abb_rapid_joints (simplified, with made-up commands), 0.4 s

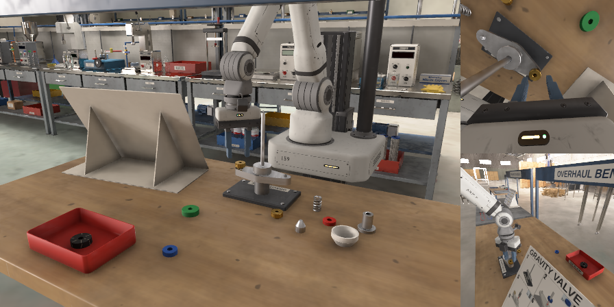R joints 8 14 126 0 40 -51, 458 -58 111, 0 0 -100, 68 -73 0, 37. Torso joints 505. Base. Camera 1275 421 420, -81 -50 -31, -52 85 -1
MoveAbsJ [8.3,14.3,125.7,0.2,39.9,-51.2], v10, fine, tool0;
g_MoveTo 37.3;
Set_torso [505.0];
Set_base [0.0,0.0,0.0];

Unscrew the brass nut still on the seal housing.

MoveAbsJ [7.4,15.8,126.5,0.2,37.7,-48.6], v40, fine, tool0;
Set_base [0.2,0.0,0.0];
